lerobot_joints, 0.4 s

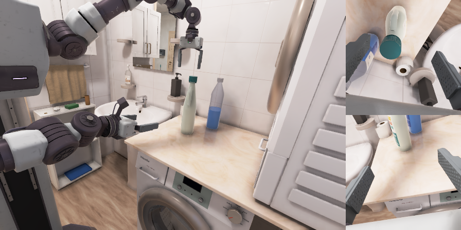R joints 55 2 -94 100 -7 -14 -124, 337 330 1088, -2 98 -21, 100 2 0, 104. L joints 147 38 97 63 65 59 -102, 294 704 1287, 0 1 -100, -99 -16 0, 100. Torso joints 855. Camera 735 -65 1332, -52 77 -35, 81 58 7
{"right_j1.pos": 55.5, "right_j2.pos": 2.2, "right_j3.pos": -93.5, "right_j4.pos": 100.3, "right_j5.pos": -6.8, "right_j6.pos": -13.9, "right_j7.pos": -123.6, "right_grip.pos": 100, "left_j1.pos": 147.5, "left_j2.pos": 37.7, "left_j3.pos": 97.2, "left_j4.pos": 62.6, "left_j5.pos": 65.3, "left_j6.pos": 58.7, "left_j7.pos": -102.1, "left_grip.pos": 96, "t1.pos": 855.1}

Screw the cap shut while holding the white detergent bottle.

{"right_j1.pos": 55.5, "right_j2.pos": 2.1, "right_j3.pos": -93.5, "right_j4.pos": 100.2, "right_j5.pos": -6.9, "right_j6.pos": -14.0, "right_j7.pos": -123.5, "right_grip.pos": 100, "left_j1.pos": 147.5, "left_j2.pos": 36.0, "left_j3.pos": 95.3, "left_j4.pos": 65.3, "left_j5.pos": 66.4, "left_j6.pos": 57.6, "left_j7.pos": -102.9, "left_grip.pos": 96, "t1.pos": 855.1}
